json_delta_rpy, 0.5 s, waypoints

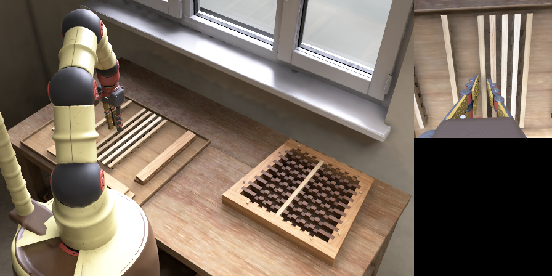R 533 402 53, 0 0 -100, -3 -100 0, 20. Base. Camera -485 -761 1388, 59 43 -68, 58 -81 0

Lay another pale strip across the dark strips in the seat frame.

{"arm": {"position": {"x": -0.8, "y": 0.8, "z": -10.6}, "rotation": {"roll": 0.1, "pitch": -0.1, "yaw": -0.1}}, "base": {"forward": 0.0, "left": -0.1, "turn_left": 0.0}}
